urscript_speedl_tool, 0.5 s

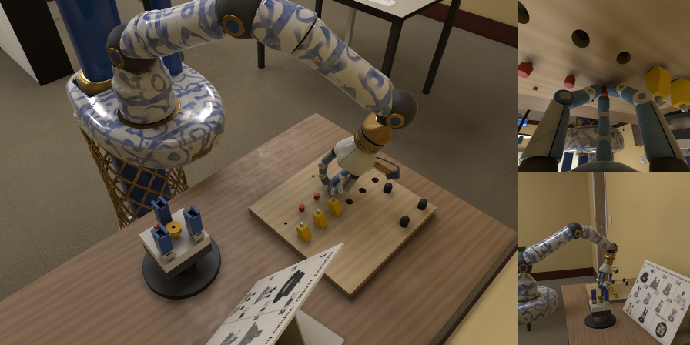R 157 662 622, -35 93 14, -76 -19 -62, 8, tips 0 -12 146, 11 7 146, -9 5 145. Base. Camera 704, -1 71 71, 100 2 0

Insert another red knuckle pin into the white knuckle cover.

speedl(in_tool([-0.015, 0.010, -0.041, 0.00, 0.00, 0.00]), a=5)
rq_move(255)
set_thumb([0.000, -0.004, 0.002])
set_index([0.004, 0.002, 0.001])
set_middle([-0.005, 0.003, 0.003])
set_base([0.000, 0.000, 0.000])
